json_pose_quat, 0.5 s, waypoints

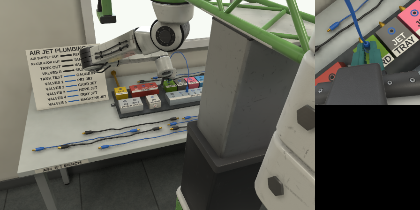R 716 -160 80, 64 -38 -67, -51 -86 0, 12. Base. Camera -425 304 755, 77 -27 -57, -32 -95 2
{"arm": {"position": [0.716, -0.160, 0.080], "rotation": [0.106, 0.882, -0.241, 0.391], "gripper": 0.012}, "base": [0.000, 0.000, 0.000]}

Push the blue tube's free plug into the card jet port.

{"arm": {"position": [0.716, -0.160, 0.067], "rotation": [0.109, 0.882, -0.239, 0.391], "gripper": 0.000}}
